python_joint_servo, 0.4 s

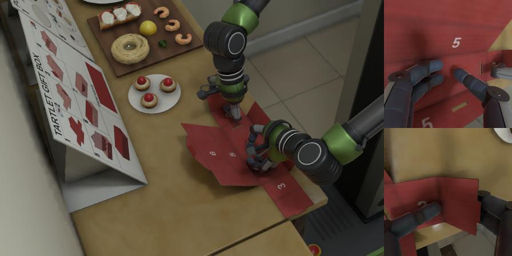R joints -23 -13 86 18 -67 107, 329 -135 13, 0 -37 -93, 0 -93 37, 21, tips 0 -18 127, 12 20 130, -12 20 130. L joints -1 -14 73 76 -76 46, 342 44 25, 22 -50 -84, -13 -86 48, 15, tips 0 17 145, 12 -16 147, -12 -13 145. Torso joints 816. Base. Camera 723 640 1014, -23 -58 -78, -90 44 -7
right.servo_j([-0.399, -0.222, 1.492, 0.317, -1.161, 1.859])
right.gripper.move(0.021)
right.move_thumb(0.000, -0.018, 0.127)
right.move_index(0.012, 0.020, 0.130)
right.move_middle(-0.012, 0.020, 0.130)
left.servo_j([-0.009, -0.237, 1.269, 1.326, -1.323, 0.804])
left.gripper.move(0.015)
left.move_thumb(0.000, 0.017, 0.145)
left.move_index(0.012, -0.016, 0.147)
left.move_middle(-0.012, -0.013, 0.145)
torso.move(0.816)
base.move(0.000, 0.000, 0.000)

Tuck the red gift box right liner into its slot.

right.servo_j([-0.407, -0.216, 1.488, 0.314, -1.161, 1.869])
right.gripper.move(0.023)
right.move_thumb(0.000, -0.020, 0.129)
right.move_middle(-0.012, 0.019, 0.130)
left.servo_j([-0.003, -0.228, 1.239, 1.325, -1.322, 0.779])
left.gripper.move(0.038)
left.move_thumb(0.000, 0.018, 0.145)
left.move_middle(-0.012, -0.060, 0.148)
torso.move(0.815)
base.move(0.000, 0.000, -0.001)
